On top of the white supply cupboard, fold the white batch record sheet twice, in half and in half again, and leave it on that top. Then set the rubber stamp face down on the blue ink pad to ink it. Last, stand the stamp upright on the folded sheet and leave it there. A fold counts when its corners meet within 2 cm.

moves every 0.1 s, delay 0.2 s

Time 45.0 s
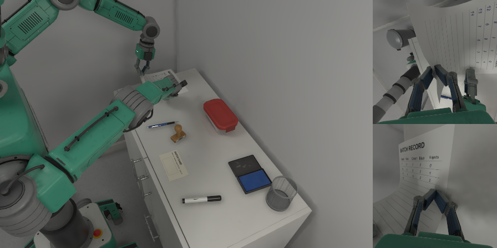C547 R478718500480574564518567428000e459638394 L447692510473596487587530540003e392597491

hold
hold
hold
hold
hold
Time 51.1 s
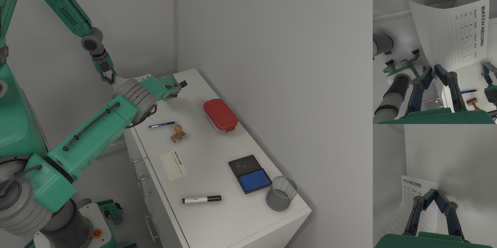C547 R477716495480574564518567428000e463630391 L416693495514599507590485542003e369565478

hold
hold
hold
hold
hold
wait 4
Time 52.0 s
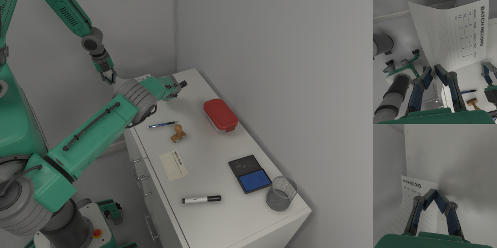C547 R477716495480574564518567428000e463630391 L416693495514599506590485542003e369565479

hold
hold
hold
hold
hold
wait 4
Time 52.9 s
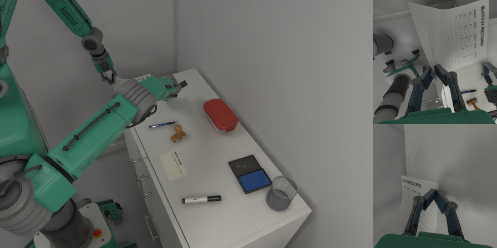C547 R477716495480574564518567428000e463630391 L416693495514599506590485542003e369565478

hold
hold
hold
hold
hold
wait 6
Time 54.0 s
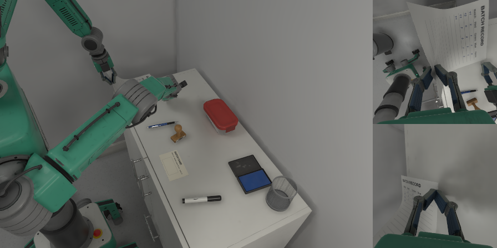C547 R477716495480574564518567428000e463630391 L416693495514599506590485542003e369565478

hold
hold
hold
hold
hold
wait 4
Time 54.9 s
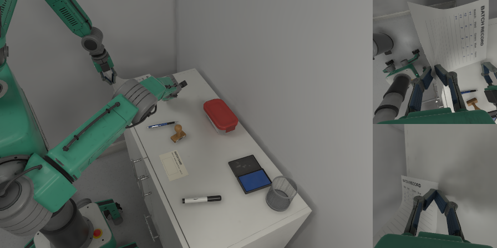C547 R477716495480574564518567428000e463630391 L416693495514599506590485542003e369565478

hold
hold
hold
hold
hold
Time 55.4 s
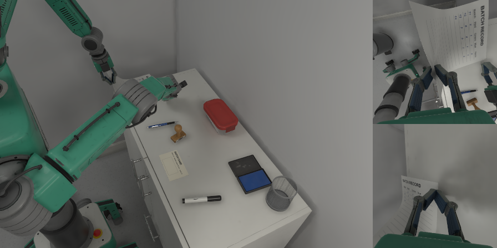C547 R477716495480574564518567428000e463630391 L416693495514599506590485542003e369565478

hold
hold
hold
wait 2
R498498504
R496498509501500500500
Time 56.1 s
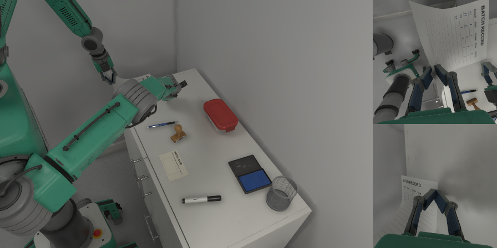C547 R477716495480574564518567428000e463630391 L416693495514599506590485542003e369565478

R494499511
R495501510501500500500
R496503506
R498505500
R499505498
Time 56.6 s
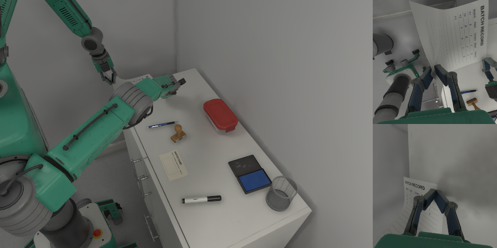C547 R476716500479574564518567428000e459636394 L416693495514599506590485542003e369565478

R500504498
hold
R500502497
R501502495500501500500
R502502493500502500500
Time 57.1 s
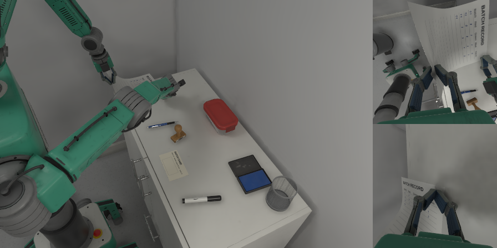C547 R476718501480573565518568429000e458639395 L416693495514599507590485541003e369565478

R502502491500502500500
R503502490500502500500
R503502489500502500500
R503501489499502500500
R502501491499502500500
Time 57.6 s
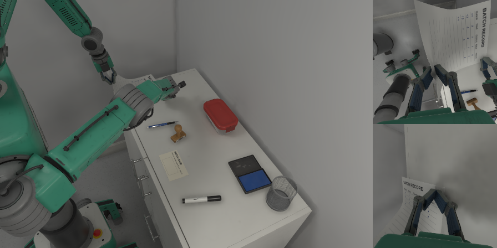C547 R477718499482573566516568429000e461636393 L416693495514599506590485541003e369565479

R502501493500502500500
hold
R500501496
hold
hold
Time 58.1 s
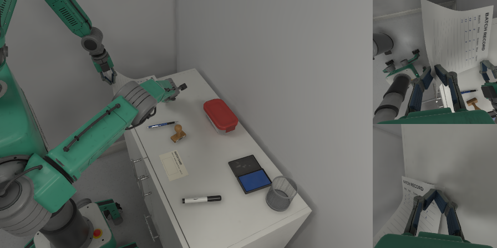C547 R478718496484573567513569428000e463632391 L416693495514599506590485541003e369565479

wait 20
L502498500500500502500
L505497501499500504500
L507496502498500505500
L509496503498500505500
L510495504498500504500
